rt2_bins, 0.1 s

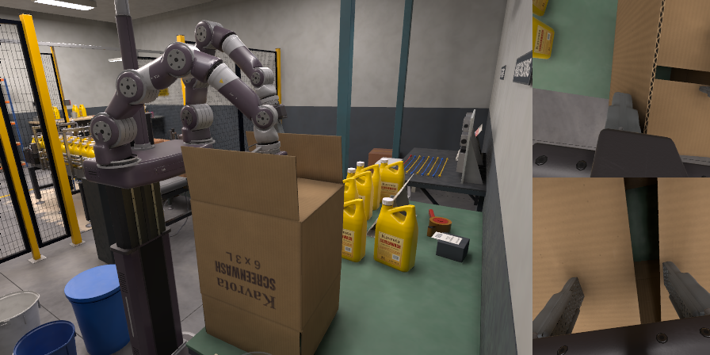R 529 -32 495, 8 2 -100, -100 -1 -8, 94. L 462 154 614, 31 -2 -95, -9 -100 -1, 0. Base. Camera 949 -796 806, -48 83 -29, 87 49 -3

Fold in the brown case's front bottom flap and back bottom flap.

0 128 128 128 128 128 128 0 128 118 123 128 128 122 255 128 128 128
